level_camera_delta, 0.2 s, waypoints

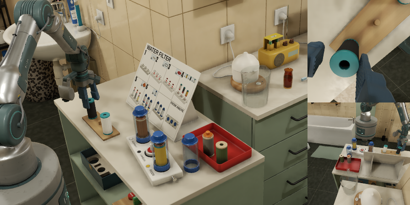R -395 972 1711, 0 100 0, -51 0 -86, 56. Base. Camera 1838, -5 50 86, 100 10 0

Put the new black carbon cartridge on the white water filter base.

R500499500500500500460 B500500500
